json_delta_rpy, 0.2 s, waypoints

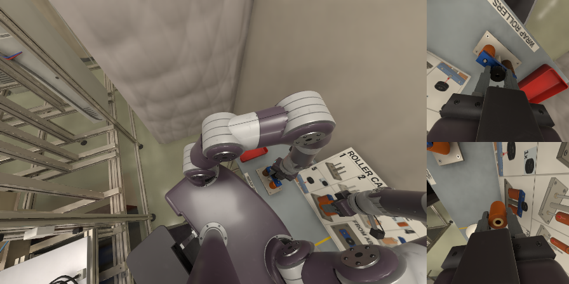R 366 -266 1034, 0 0 -100, 93 -37 0, 38. L 330 -37 993, 0 0 -100, -14 99 0, 33. Base. Camera -14 44 1688, 31 34 -89, 73 -69 0

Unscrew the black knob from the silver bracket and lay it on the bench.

{"right": {"position": {"x": -0.1, "y": 0.4, "z": 0.4}, "grip": 0.26}, "left": {"position": {"x": -1.1, "y": 1.6, "z": -0.7}, "rotation": {"roll": 0.1, "pitch": 0.2, "yaw": 0.2}, "grip": 0.21}}
